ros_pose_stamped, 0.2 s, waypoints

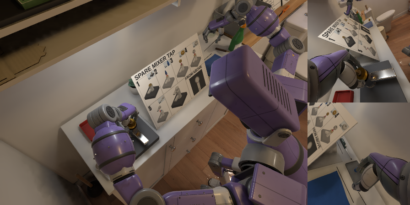R 426 -536 158, 0 0 -100, 97 26 0, 38, tips 15 20 124, 24 73 126, 7 74 125, -10 40 66. L 581 104 122, 0 0 -100, 0 100 0, 36, tips 15 -21 124, 24 -73 125, 6 -72 125, -10 -40 65. Camera 308 401 825, 27 -51 -82, -89 -45 -2
right_pose: {position: {x: 0.4258, y: -0.5357, z: 0.1576}, orientation: {x: 0.610, y: 0.793, z: 0.001, w: 0.000}}
right_gripper: {position: 0.0383}
right_thumb: {thumb_x: 0.0151, thumb_y: 0.0201, thumb_z: 0.1244}
right_index: {index_x: 0.0236, index_y: 0.0732, index_z: 0.1256}
right_middle: {middle_x: 0.0065, middle_y: 0.0736, middle_z: 0.1254}
right_ring: {ring_x: -0.0099, ring_y: 0.0401, ring_z: 0.0659}
left_pose: {position: {x: 0.5810, y: 0.1035, z: 0.1216}, orientation: {x: 0.000, y: -1.000, z: 0.000, w: 0.000}}
left_gripper: {position: 0.0363}
left_thumb: {thumb_x: 0.0151, thumb_y: -0.0212, thumb_z: 0.1242}
left_index: {index_x: 0.0239, index_y: -0.0728, index_z: 0.1249}
left_middle: {middle_x: 0.0060, middle_y: -0.0721, middle_z: 0.1247}
left_ring: {ring_x: -0.0098, ring_y: -0.0403, ring_z: 0.0647}

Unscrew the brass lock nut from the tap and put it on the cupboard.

right_pose: {position: {x: 0.4256, y: -0.5360, z: 0.1576}, orientation: {x: 0.610, y: 0.793, z: 0.001, w: 0.000}}
right_gripper: {position: 0.0384}
right_thumb: {thumb_x: 0.0151, thumb_y: 0.0199, thumb_z: 0.1244}
right_index: {index_x: 0.0236, index_y: 0.0734, index_z: 0.1256}
right_middle: {middle_x: 0.0060, middle_y: 0.0729, middle_z: 0.1254}
right_ring: {ring_x: -0.0101, ring_y: 0.0402, ring_z: 0.0662}
left_pose: {position: {x: 0.5810, y: 0.1036, z: 0.1226}, orientation: {x: 0.026, y: -1.000, z: 0.000, w: 0.000}}
left_gripper: {position: 0.0203}
left_thumb: {thumb_x: 0.0171, thumb_y: -0.0452, thumb_z: 0.1182}
left_index: {index_x: 0.0229, index_y: -0.0618, index_z: 0.1230}
left_middle: {middle_x: 0.0060, middle_y: -0.0611, middle_z: 0.1217}
left_ring: {ring_x: -0.0098, ring_y: -0.0402, ring_z: 0.0617}
